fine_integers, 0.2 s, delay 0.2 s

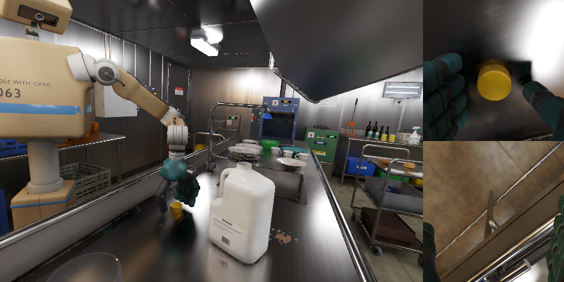R 662 -241 207, 0 0 -100, 0 100 0, 156, tips 0 -96 181, 43 93 184, 14 93 184, -14 93 184, -43 93 184. L 302 492 31, 0 -1 -100, 47 -88 0, 78, tips 0 53 180, 43 -50 184, 14 -50 184, -14 -50 184, -43 -50 184. Camera 1032 311 419, -90 40 -18, 39 92 6
66169,-24117,20743,13,-31395,52,15640,0,-9582,18063,4273,9286,18368,1424,9286,18368,-1424,9286,18368,-4273,9286,18368,30239,49184,3063,30450,7562,-85,7760,0,5330,18039,4273,-5009,18357,1425,-5009,18357,-1424,-5009,18357,-4273,-5009,18357

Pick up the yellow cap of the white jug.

66133,-24140,20762,9,-31383,61,15640,0,-9581,18064,4273,9284,18368,1424,9284,18368,-1424,9284,18368,-4273,9284,18368,30106,49176,2589,30473,7543,-62,7707,0,5222,18039,4273,-4881,18358,1424,-4881,18358,-1424,-4881,18358,-4273,-4881,18358
